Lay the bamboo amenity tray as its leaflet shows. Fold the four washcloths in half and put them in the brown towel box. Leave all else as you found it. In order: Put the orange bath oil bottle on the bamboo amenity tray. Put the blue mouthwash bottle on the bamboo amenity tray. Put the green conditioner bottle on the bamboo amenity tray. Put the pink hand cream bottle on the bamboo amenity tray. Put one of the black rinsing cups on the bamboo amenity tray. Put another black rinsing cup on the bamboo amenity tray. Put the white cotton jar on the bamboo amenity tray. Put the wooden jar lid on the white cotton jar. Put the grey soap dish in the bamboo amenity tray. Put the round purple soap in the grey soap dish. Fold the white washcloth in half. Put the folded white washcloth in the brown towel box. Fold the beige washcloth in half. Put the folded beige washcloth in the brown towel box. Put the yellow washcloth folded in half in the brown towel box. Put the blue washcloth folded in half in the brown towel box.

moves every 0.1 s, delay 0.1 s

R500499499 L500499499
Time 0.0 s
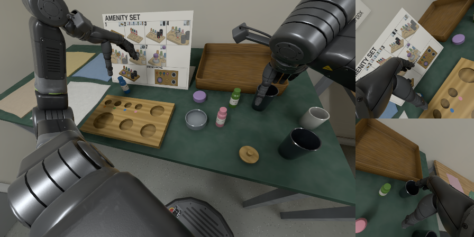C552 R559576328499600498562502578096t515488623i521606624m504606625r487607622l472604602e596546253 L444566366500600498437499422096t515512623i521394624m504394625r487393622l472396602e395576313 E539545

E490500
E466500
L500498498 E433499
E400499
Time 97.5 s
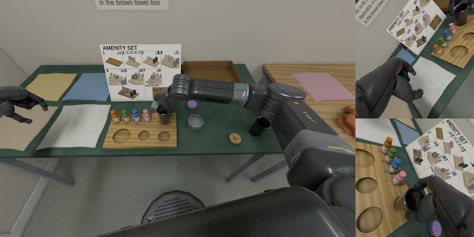C553 R486625356502600499432503574057t515507624i524580625m506579625r490543556l478542551e579575323 L377595326501600499461499408027t515482624i516424625m506457574r490460566l479461560e369578236 E488552

hold
hold
hold
R501500500
R500502500
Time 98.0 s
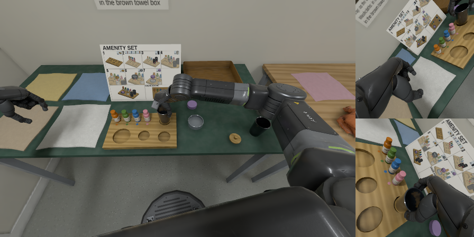C553 R486625356502600499432503574057t516507624i524580625m506579625r490543556l478542551e579575323 L377595326501600499461499408027t515482624i516424625m506457574r490460566l479461560e369578236 E488552

R499503499
R499502499
R500502500
R501502500
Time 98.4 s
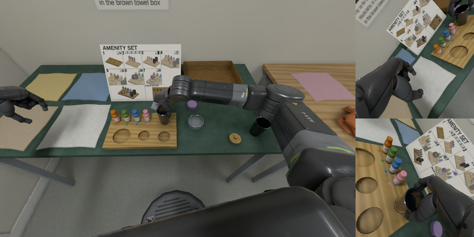C553 R485626356502600499432503574057t516507624i524580625m506579625r490543556l478542551e579576323 L377595326501600499461499408027t515482624i516424625m506457574r490460566l479461560e369578235 E488552

R502503500
R502503500t501528496m499486497
R502503500
R502502499
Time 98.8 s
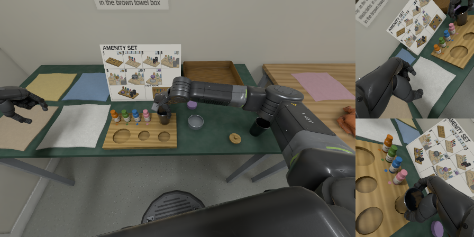C553 R486628356502600499432503574057t516507624i524580625m506579625r490543556l478542551e578577322 L377595326501600499461499408027t515482624i516424625m506457574r490460566l479461560e369578236 E488552

R501502499
R501502498e500498501
hold
R501500499t500527497
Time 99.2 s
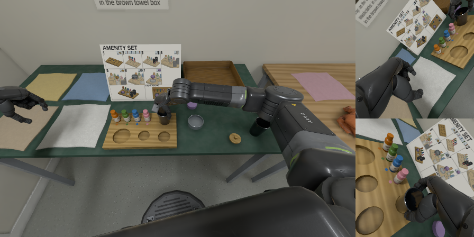C553 R486629356502600499432503574057t516507624i524580625m506579625r490543556l478542551e578577322 L377595326501600499461499408027t515482624i516424625m506457574r490460566l479461560e369578235 E488552

R501501499
R501502499
hold
R501498499
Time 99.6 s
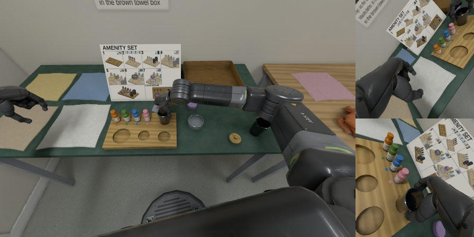C553 R486630356502600499432503574057t515507624i524580625m506579625r490543556l478542551e578577322 L377595326501600499461499408027t515482624i516424625m506457574r490460566l479461560e369578236 E488552

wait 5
R501499499t501524498i499489499m500488498
Rt500510500i500495500m500495499
Rt500499500i500501500m500501500
Rt500499500i500501500
Rt500499500i500502500m500502500
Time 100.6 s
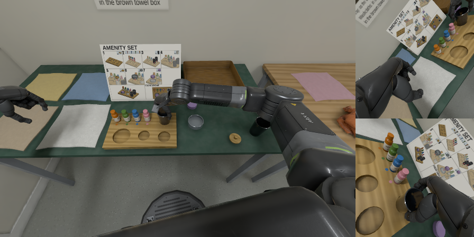C553 R486630356502600499432503574060t515505624i524581625m506580626r490543556l478542551e579577322 L377595326501600499461499408027t515482624i516424625m506457574r490460566l479461560e369578236 E488552

Rt500499500i500502500m500502500
Rt500496500i500505500m500505500
Rt501491500i500512500m500513500r500499502l500499501
Rt501488500i500516500m500517500r500498506l501498505
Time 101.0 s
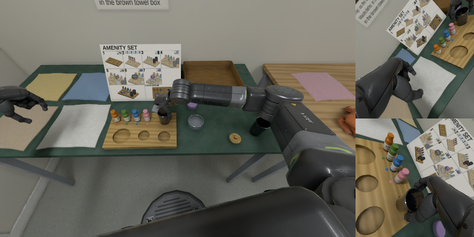C553 R486630356502600499432503574067t515502624i524584625m506584626r490543556l478542551e579577322 L377595326501600499461499408027t515482624i516424625m506457574r490460566l479461560e369578236 E488552

Rt500492500m501513500r500498504l500499504
Rt500499500r500498507l501499506
Rt500502500
Rr500499505l501499504
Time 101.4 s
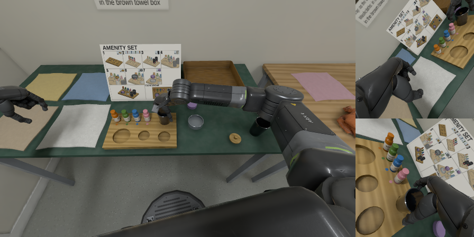C553 R486630356502600499432503574089t515494625i524599625m506599626r490540564l479539557e578577322 L377595326501600499461499408027t515482624i516424625m506457574r490460566l479461560e369578236 E488552

Rr500500502l500500502
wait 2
R501492500
R501483500
R501472500
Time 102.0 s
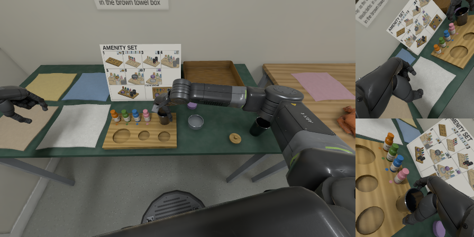C553 R486629356502600499432503574089t515494624i524599625m507599626r490540566l478539559e578576322 L377595326501600499461499408027t515482624i516424625m506457574r490460566l479461560e369578236 E488552

R503467499
R512465498500501500500
R523468497500503500500
R535476497500505500500
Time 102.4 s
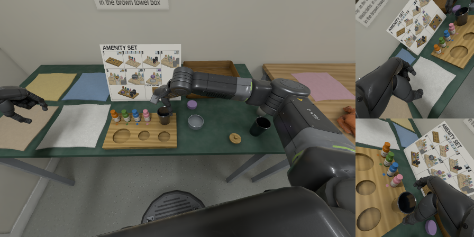C553 R487617356502600499433502574089t515494624i524599625m507599626r490540566l478539559e580571323 L377595326501600499461499408027t515482624i516424625m506457574r490460566l479461560e369578236 E488552

R542482497500506501500e536488487
R547488496499507501500e539489483
R547491495499507500500
R547496496500507500500
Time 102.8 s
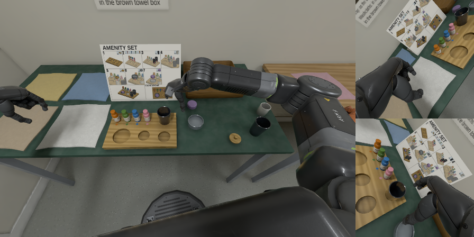C553 R505609354501600498440502580089t515494624i524599625m507599626r490540566l478539559e598566316 L377595326501600499461499408027t515482624i516424625m506457574r490460566l479461560e368578236 E488552

R548499496500508500500
R549501495500509500500
R546501493500510500500
R544501491500511500500
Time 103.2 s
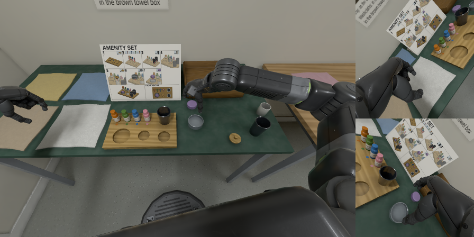C553 R521609353501600499448502585089t515494624i524599625m507599626r490540566l478539559e609564308 L377595326501600499461499408027t515482624i516424625m506457574r490460566l479461560e368578236 E488552

R544500490499512499500
R545499490499512499500
R545500491500512500500
R545501491500512500500
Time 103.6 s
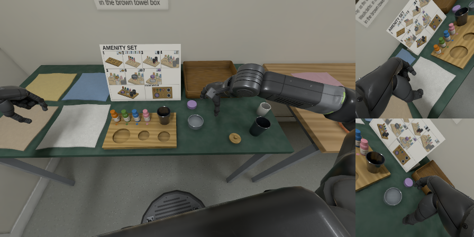C553 R539609349501600498463502593089t515494624i524599625m507599626r490540566l478539559e620562296 L377595326501600499461499408027t515482624i516424625m506457574r490460566l479461560e368578236 E488552

R545501491500512500500
R544501492499512500500
R544500494500512500500
R544501494500512500500
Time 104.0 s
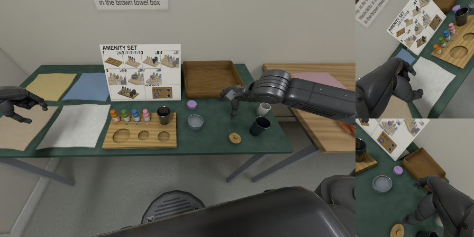C553 R557609345500600498479502598089t515494624i524599625m507599626r490540566l478539559e629557281 L376595326501600499461499408027t515482624i516424625m506457574r490460566l479461560e368578236 E488552

R544502494500511499500
R544502494499510499500
R544503496500509500500
R542503497500508500500
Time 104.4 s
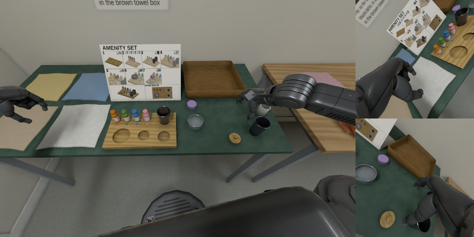C553 R574610343500600498494502600089t515494624i524599625m507599626r490540566l478539559e634551267 L376595327501600499461499408027t515482624i516424625m506457574r490460566l479461560e368578236 E488552

R540505498500507500500e503492476
R535507499500506500500
R529510500500505500500
R523512500
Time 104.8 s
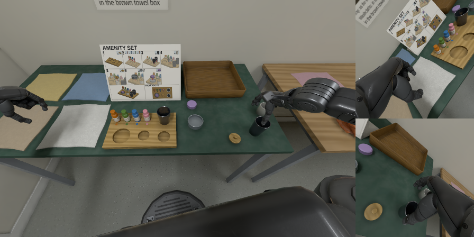C553 R590612342500600498505502600089t515494624i524599625m507599626r490540566l478539559e636547257 L376595327501600499461499408027t515482624i516424625m506457574r490460566l479461560e368578236 E488552

R519512500500502500500
R515510500500502500500
R511508500500502500500
R505504501
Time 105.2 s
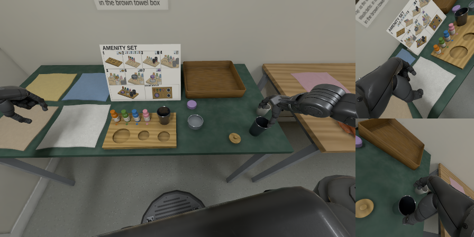C553 R599617341500600498508502600089t515494624i524599625m507599626r490540566l478539559e636545254 L376595327500600499461499408027t515482624i516424625m506457574r490460566l479461560e368578236 E488552

hold
hold
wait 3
R499500501
R498500501
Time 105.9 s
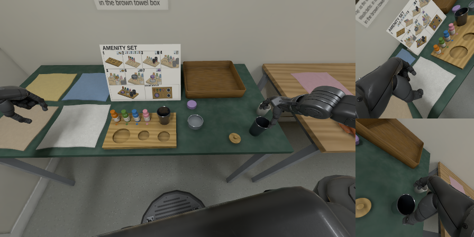C553 R600618342500600498509502600089t515494624i524599625m507599626r490540566l478539559e636545254 L376595327500600499461499408027t515482624i516424625m506457574r490460566l479461560e368578236 E488552

hold
hold
hold
R501506500
